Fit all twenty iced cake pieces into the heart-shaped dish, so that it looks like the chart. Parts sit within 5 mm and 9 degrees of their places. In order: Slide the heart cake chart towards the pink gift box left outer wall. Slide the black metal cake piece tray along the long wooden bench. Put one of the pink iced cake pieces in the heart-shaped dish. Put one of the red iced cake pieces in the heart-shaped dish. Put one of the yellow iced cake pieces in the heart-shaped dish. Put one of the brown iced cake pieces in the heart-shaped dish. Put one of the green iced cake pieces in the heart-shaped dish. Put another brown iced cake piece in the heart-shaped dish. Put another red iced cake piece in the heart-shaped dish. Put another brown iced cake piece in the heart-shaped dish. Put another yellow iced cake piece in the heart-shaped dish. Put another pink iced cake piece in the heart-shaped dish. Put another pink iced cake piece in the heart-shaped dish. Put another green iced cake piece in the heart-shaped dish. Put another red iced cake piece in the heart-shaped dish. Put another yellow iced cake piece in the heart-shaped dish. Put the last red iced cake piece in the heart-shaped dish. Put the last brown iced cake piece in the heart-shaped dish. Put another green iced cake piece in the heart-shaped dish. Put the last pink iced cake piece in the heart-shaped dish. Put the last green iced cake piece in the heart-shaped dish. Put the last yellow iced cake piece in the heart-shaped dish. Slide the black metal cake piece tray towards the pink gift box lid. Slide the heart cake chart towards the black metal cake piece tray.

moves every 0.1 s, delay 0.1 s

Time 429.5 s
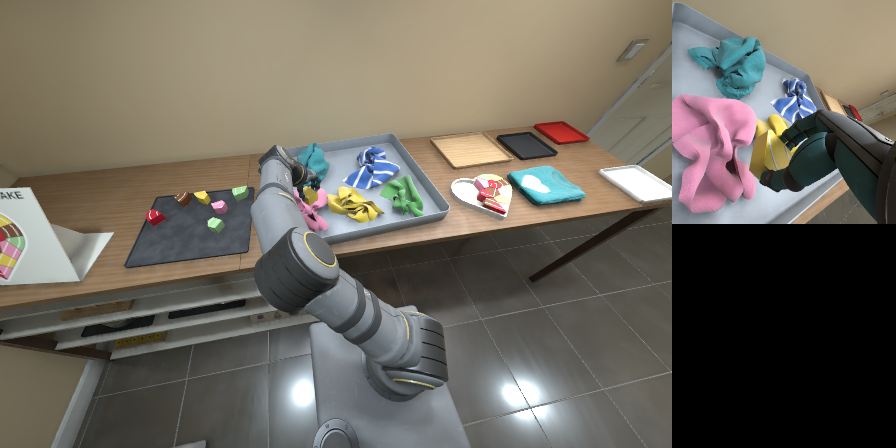C552 R476628378500600501558500581037t513513605i518563606m504562606e480568279 E490552

B508424500
B507425499
B507428499
B507431499
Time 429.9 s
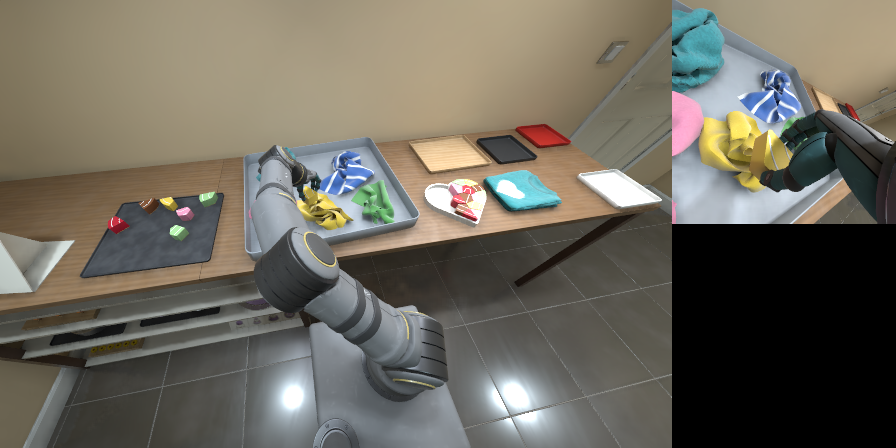C552 R476628378500600501558500581037t513513605i518563606m504562606e481568279 E490552

B507434500
B506438500
B506442500
B505447500
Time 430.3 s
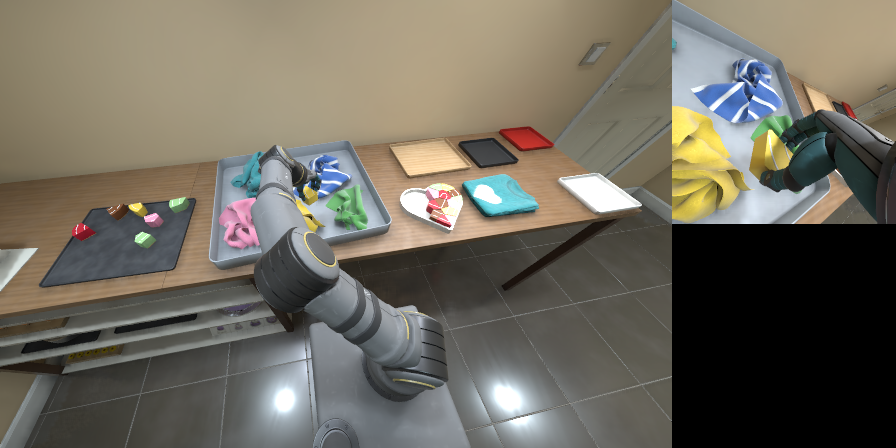C552 R476628378500600501558500581037t513513605i518563606m504562606e481568279 E490552

B505453500
B504459499
B504465499
B503470500
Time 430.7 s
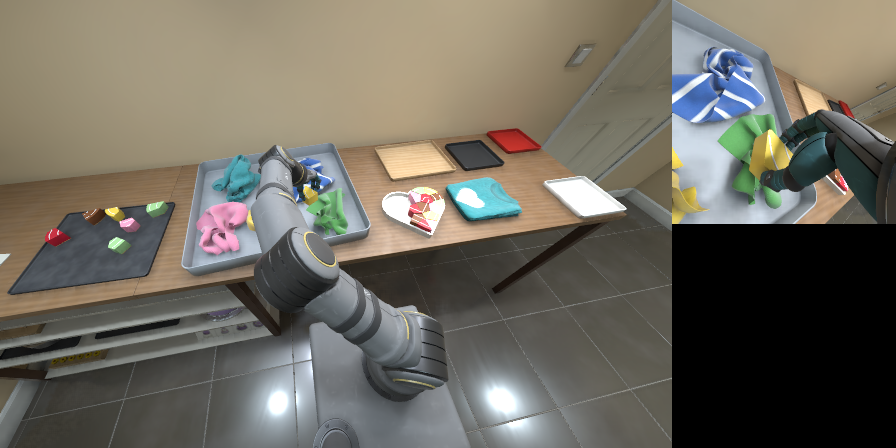C552 R476628378500600501558500581037t513513605i518563606m504562606e482568280 E490552

B502477500
B501484500
B501491500
hold
